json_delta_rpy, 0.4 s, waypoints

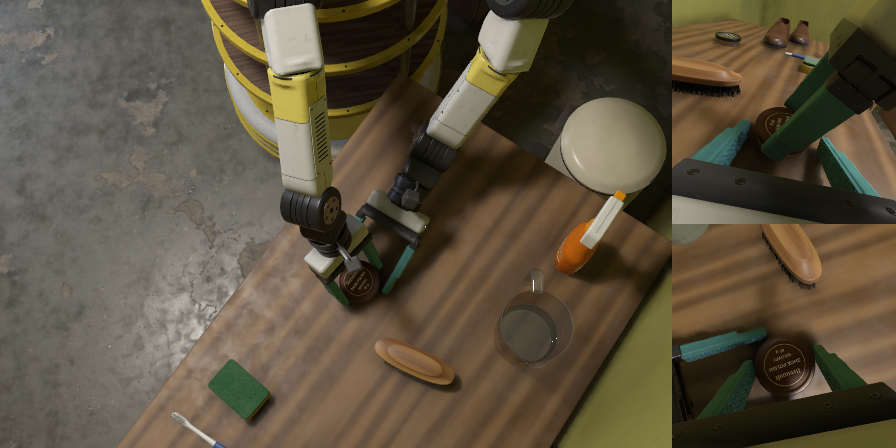R 763 -57 32, 30 23 -93, 62 -79 0, 79. L 747 -43 18, 67 -60 -44, -67 -74 0, 92. Camera 1091 -103 1531, -28 2 -96, 16 99 -3

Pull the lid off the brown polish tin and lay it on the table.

{"right": {"position": {"x": 0.2, "y": 0.4, "z": 4.0}, "rotation": {"roll": 0.1, "pitch": -0.1, "yaw": -0.4}, "grip": 0.63}, "left": {"position": {"x": 0.0, "y": 0.4, "z": 0.4}, "rotation": {"roll": -0.2, "pitch": -0.1, "yaw": -0.1}}}
